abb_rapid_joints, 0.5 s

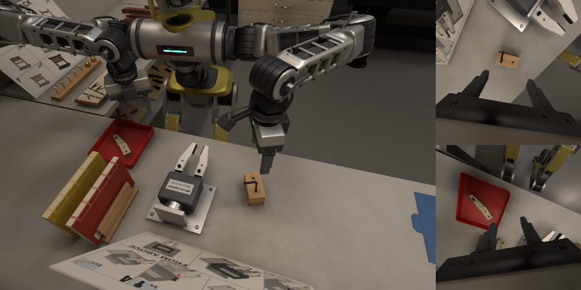R joints 123 32 -98 126 118 -83 62, 291 -77 151, 0 -1 -100, -46 89 0, 50. L joints 129 57 -113 101 112 -96 147, 422 287 184, 0 0 -100, -96 -27 0, 80. Torso joints 255. Base. Camera 774 269 638, -62 -14 -77, -18 98 -4
T_ROB_R: MoveAbsJ [122.7,32.0,-98.0,125.8,118.2,-82.6,62.3], vmax, fine, tool0;
T_ROB_R: g_MoveTo 50.3;
T_ROB_L: MoveAbsJ [128.7,56.8,-113.1,101.0,111.8,-96.0,147.1], vmax, fine, tool0;
T_ROB_L: g_MoveTo 80.4;
Set_torso [255.4];
Set_base [0.0,0.0,0.0];

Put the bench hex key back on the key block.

T_ROB_R: MoveAbsJ [122.7,32.0,-98.1,125.9,118.2,-82.5,62.3], vmax, fine, tool0;
T_ROB_R: g_MoveTo 49.7;
T_ROB_L: MoveAbsJ [130.3,56.9,-113.9,101.1,112.9,-96.6,146.9], vmax, fine, tool0;
Set_base [0.1,0.0,0.0];
